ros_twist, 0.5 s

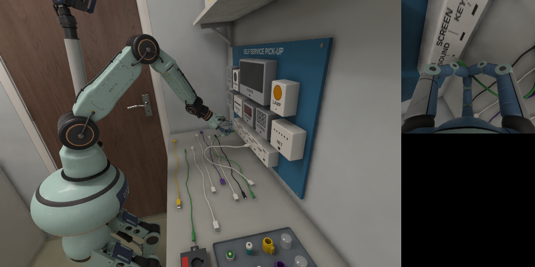R 598 214 108, 71 -4 -70, -70 3 -71, 1, tips 0 -7 130, 8 3 133, -9 3 132. Base. Camera 319 -678 539, 12 90 -42, 98 -17 -9

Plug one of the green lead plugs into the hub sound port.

twist: {linear: {x: 0.017, y: -0.004, z: 0.005}, angular: {x: 0.00, y: 0.00, z: 0.00}}
gripper: {position: 0.000}
thumb: {thumb_x: 0.000, thumb_y: 0.000, thumb_z: 0.000}
index: {index_x: 0.000, index_y: 0.000, index_z: 0.000}
middle: {middle_x: 0.000, middle_y: 0.000, middle_z: 0.000}
cmd_vel: {linear: {x: 0.000, y: 0.000}, angular: {z: 0.000}}
